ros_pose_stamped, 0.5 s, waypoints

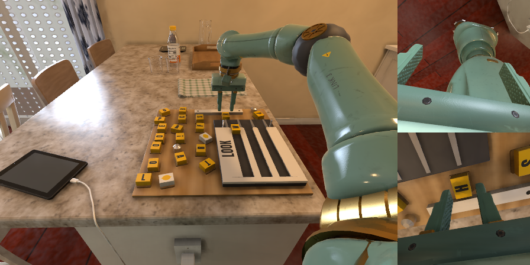R 532 -579 59, 0 1 -100, 70 71 1, 34. L 320 189 315, 0 0 -100, 0 -100 0, 110. Base. Head -45 36. Camera 154 -62 405, 57 -57 -59, -71 -71 0
right_pose: {position: {x: 0.5321, y: -0.5794, z: 0.0589}, orientation: {x: -0.379, y: -0.925, z: -0.007, w: 0.002}}
right_gripper: {position: 0.0339}
left_pose: {position: {x: 0.3202, y: 0.1889, z: 0.3147}, orientation: {x: -1.000, y: 0.000, z: 0.001, w: 0.001}}
left_gripper: {position: 0.1100}
base: {forward: 0.0000, left: 0.0000, turn_left: 0.000}
head: {pan: -0.785, tilt: 0.628}

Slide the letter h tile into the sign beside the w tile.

right_pose: {position: {x: 0.5290, y: -0.5826, z: 0.0343}, orientation: {x: -0.379, y: -0.925, z: -0.006, w: 0.000}}
left_pose: {position: {x: 0.3204, y: 0.1888, z: 0.3147}, orientation: {x: -1.000, y: 0.000, z: 0.001, w: 0.001}}
base: {forward: 0.0001, left: -0.0001, turn_left: 0.000}
